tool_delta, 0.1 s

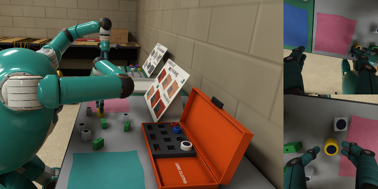R -195 468 1068, -1 100 -1, -29 0 96, 56, tips 0 -37 146, 12 36 147, -12 36 147. L -200 287 1260, -1 100 0, 27 0 -96, 126, tips 0 75 145, 12 -74 147, -12 -74 147. Base. Camera 518, 2 34 94, 100 -5 0

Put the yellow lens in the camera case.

R500500505500500500501t500500500i500500500m500500500 L500500500 B500500500
